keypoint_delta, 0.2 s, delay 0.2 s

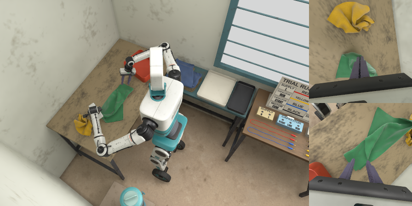R -329 1667 1226, -28 95 -13, -92 -30 -25, 45. L -530 1662 933, -13 88 45, -57 -44 70, 3. Base. Camera 2596, -4 85 52, 100 4 0

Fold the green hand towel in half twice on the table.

R498493453514500502508508519 L500500500503502497497498503 B500500500
